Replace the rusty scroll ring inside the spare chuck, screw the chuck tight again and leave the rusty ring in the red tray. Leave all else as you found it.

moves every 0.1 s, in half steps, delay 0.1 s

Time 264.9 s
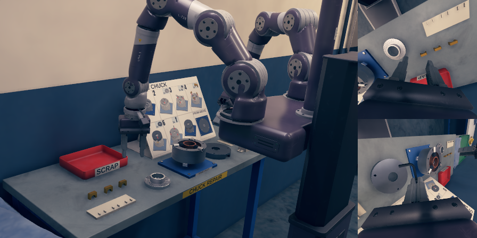C517 R545617617453571448452429448004e586514620 L470622537499600500402499479047e489499526

L568494549501536499500
L568496549500534500496
L567498547499534499500
L565498548501536499500
L568500549501536499500
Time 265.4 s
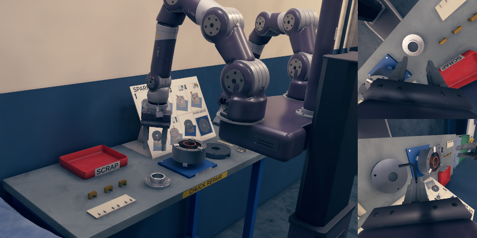C517 R545617617453571448452429448004e586514620 L487620549499600499401499510050e500496537

L569500550501534499500
L568498551501534499500
L566498553501536499500
L567498550500534500500
L567500550500534500500
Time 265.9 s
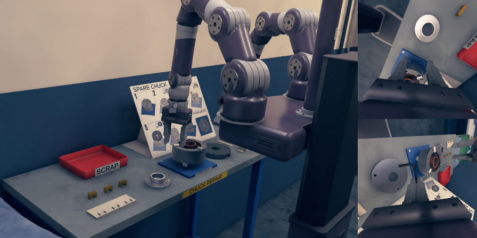C517 R545617618453571448452429448004e586514620 L504620563499600500409499541050e512495547

L569504550501532499500
L571510551500530497500
L565512546500526497500
L556514538501520499500
L539516527501514499500
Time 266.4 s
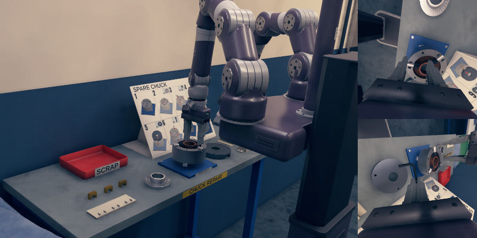C517 R545617618453571448452429448004e586514620 L521622575499600499422500563050e526497556

L524516516501508499500
L511512506
L504508502
hold
hold
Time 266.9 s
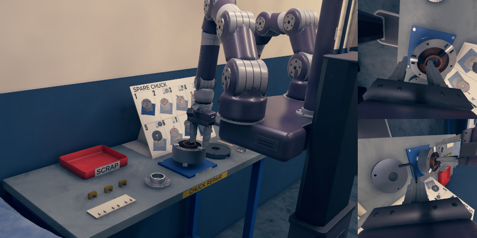C517 R545617618452571448452429448004e586514620 L526626579500600500426500567050e530501560

hold
hold
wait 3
L499500496
hold
hold
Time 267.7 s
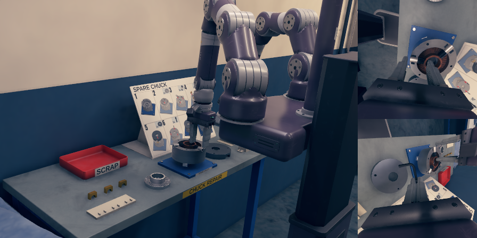C517 R545617618452571448452429448004e586514620 L526626579500600500426500567050e530501560

hold
L500502497500502500503
L500504497
L500506497
L500506497500498500494
L501506499
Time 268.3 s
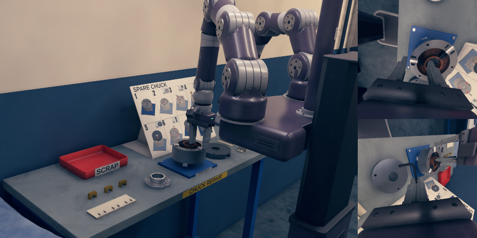C517 R545617618452571448452429448004e586514620 L526627578500600499426500567052e530502561

L503504497
L502504496
L500504497
hold
hold
